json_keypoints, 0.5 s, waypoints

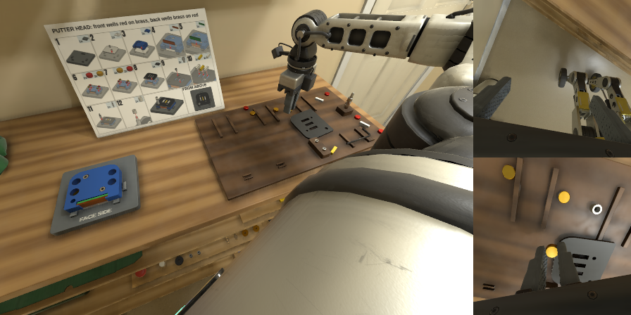R 338 -508 73, 0 0 -100, 10 -100 0, 16. L 310 342 224, 0 0 -100, -7 -100 0, 110. Base. Head -44 51. Camera 95 -52 433, 46 -43 -78, -69 -72 0
{"right": {"points": [338.0, -507.7, 192.5, 336.2, -490.4, 72.4, 339.7, -526.2, 72.6]}, "left": {"points": [310.4, 341.6, 344.0, 305.7, 277.0, 223.9, 314.7, 406.6, 224.2]}, "base": [0.0, 0.0, 0.000], "head": [-0.762, 0.890]}

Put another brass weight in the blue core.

{"right": {"points": [390.2, -325.7, 192.7, 389.6, -315.4, 72.8, 390.8, -335.4, 72.7]}, "left": {"points": [310.6, 341.3, 343.8, 306.0, 276.6, 223.8, 314.9, 406.3, 223.9]}, "head": [-0.759, 0.889]}
